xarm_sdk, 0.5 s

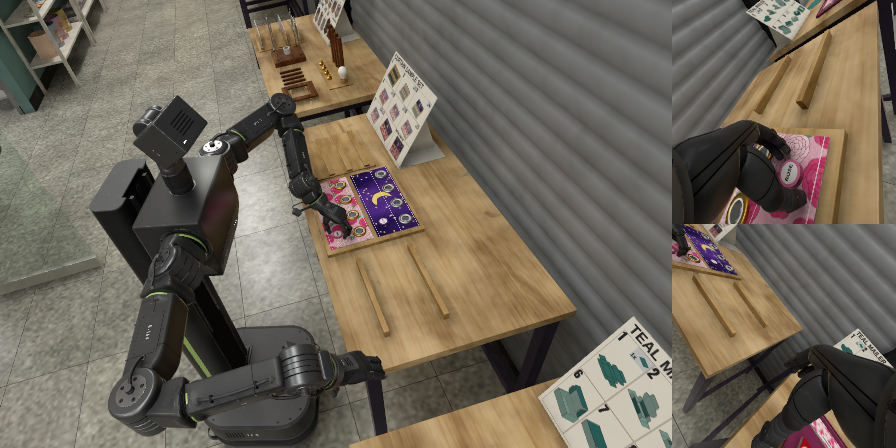R 470 -421 197, 0 0 -100, 82 57 0, 81, tips 13 -10 103, 18 89 104, 3 89 105, -11 90 102, -24 88 86. L 392 172 17, 3 -1 -100, -92 38 -3, 45, tips 12 -9 104, 20 -66 106, 6 -67 105, -9 -34 53, -18 -33 48. Base. Camera 561 -846 1065, -12 71 -70, 99 4 -13
right.set_servo_cartesian([469.7, -421.0, 197.4, 180.0, -0.1, 124.4])
right.set_gripper_position(850)
right.move_thumb(12.6, -10.3, 103.3)
right.move_index(17.7, 89.0, 104.3)
right.move_middle(3.3, 89.5, 105.3)
right.move_ring(-10.5, 89.9, 102.2)
right.move_little(-23.7, 87.8, 85.8)
left.set_servo_cartesian([391.6, 172.2, 17.5, -178.4, 0.2, -112.6])
left.set_gripper_position(477)
left.move_thumb(12.2, -8.5, 104.2)
left.move_index(20.1, -66.2, 105.5)
left.move_middle(5.7, -66.6, 105.5)
left.move_ring(-8.6, -33.9, 53.4)
left.move_little(-18.5, -32.9, 48.0)
base.move(0.0, 0.0, 0.0)

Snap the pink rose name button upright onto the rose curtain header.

right.set_servo_cartesian([469.7, -421.2, 197.4, 179.9, -0.1, 124.4])
left.set_servo_cartesian([389.7, 173.3, 24.3, -178.4, 0.2, -112.6])
left.set_gripper_position(482)
left.move_thumb(12.7, -9.3, 105.1)
left.move_index(20.0, -66.7, 105.5)
left.move_middle(5.6, -67.0, 105.4)
left.move_ring(-8.6, -33.9, 55.0)
left.move_little(-17.8, -32.9, 49.8)
base.move(-0.1, 0.0, 0.0)
